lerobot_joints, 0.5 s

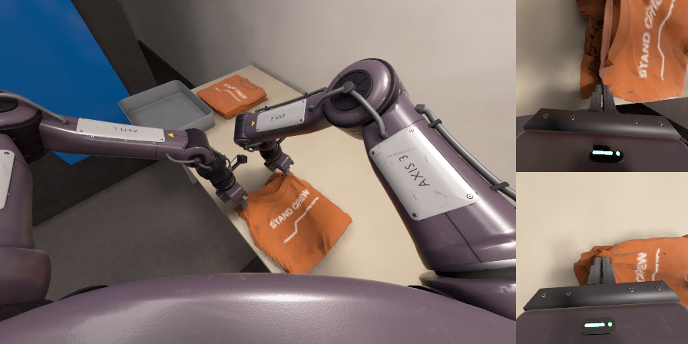R joints 100 -11 -140 66 -72 19 30, 532 -111 70, 6 -46 -89, -74 -61 27, 3. L joints 96 34 -124 106 -41 11 113, 401 48 60, -12 -37 -92, -72 -60 34, 2. Torso joints 749. Base. Head 0 55. Camera 121 -3 652, 57 0 -82, 0 -100 0
{"right_j1.pos": 100.0, "right_j2.pos": -10.8, "right_j3.pos": -140.5, "right_j4.pos": 66.3, "right_j5.pos": -71.9, "right_j6.pos": 19.2, "right_j7.pos": 30.1, "right_grip.pos": 3, "left_j1.pos": 96.1, "left_j2.pos": 33.9, "left_j3.pos": -123.7, "left_j4.pos": 106.5, "left_j5.pos": -41.1, "left_j6.pos": 10.9, "left_j7.pos": 113.3, "left_grip.pos": 2, "t1.pos": 749.4, "forward.pos": 0.0, "left.pos": 0.0, "turn_left.pos": 0.0, "pan.pos": 0.0, "tilt.pos": 55.0}

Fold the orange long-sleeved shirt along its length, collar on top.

{"right_j1.pos": 98.6, "right_j2.pos": -12.6, "right_j3.pos": -141.6, "right_j4.pos": 63.0, "right_j5.pos": -72.4, "right_j6.pos": 20.6, "right_j7.pos": 28.8, "right_grip.pos": 2, "left_j1.pos": 96.1, "left_j2.pos": 34.1, "left_j3.pos": -123.8, "left_j4.pos": 106.1, "left_j5.pos": -41.1, "left_j6.pos": 11.2, "left_j7.pos": 112.9, "left_grip.pos": 1, "t1.pos": 749.2, "forward.pos": -0.2, "left.pos": 0.0, "turn_left.pos": 0.0, "pan.pos": 0.0, "tilt.pos": 55.0}
